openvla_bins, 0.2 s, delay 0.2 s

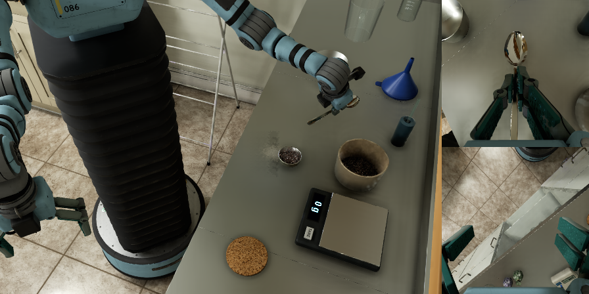R -308 165 721, 1 63 77, 92 -31 24, 120. L 334 -118 1153, 31 23 92, 53 76 -37, 5. Camera 915, -1 -64 -77

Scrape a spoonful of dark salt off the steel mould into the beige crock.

128 128 128 128 128 128 255 121 140 107 118 120 127 0
